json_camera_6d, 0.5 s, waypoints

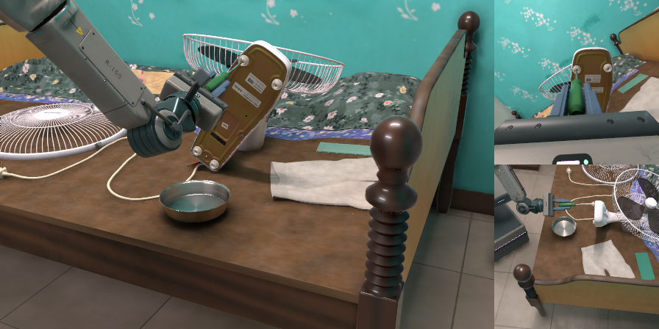R -58 -160 1019, 40 -49 77, 81 58 -6, 23. Camera 1007, -2 -92 -39
{"arm": {"position": [-0.058, -0.160, 1.019], "rotation": [0.419, -0.652, -0.632, 0.813, 0.580, -0.058], "gripper": 0.023}}

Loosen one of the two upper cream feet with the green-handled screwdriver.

{"arm": {"position": [-0.059, -0.161, 1.022], "rotation": [-0.076, -0.866, -0.494, 0.916, 0.135, -0.378], "gripper": 0.000}}
